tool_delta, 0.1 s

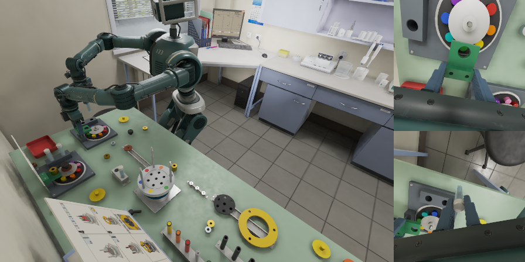R -580 610 960, 0 100 0, 19 0 98, 18. L -548 656 761, -1 100 -1, 75 0 -67, 48. Base. Camera 739, 4 63 77, 100 -7 0

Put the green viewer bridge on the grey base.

R500500500500500500482 L501500505500500500494 B500500500
